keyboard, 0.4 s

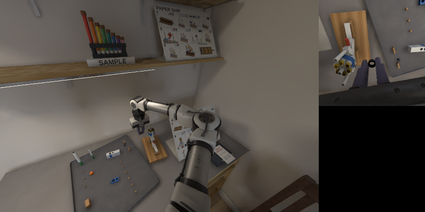R -121 514 510, -1 100 0, -86 -1 -51, 17. Base. Head 0 31. Camera 698, 0 52 85, 100 0 0

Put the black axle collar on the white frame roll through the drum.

> d55 r22 w39 e8 x4
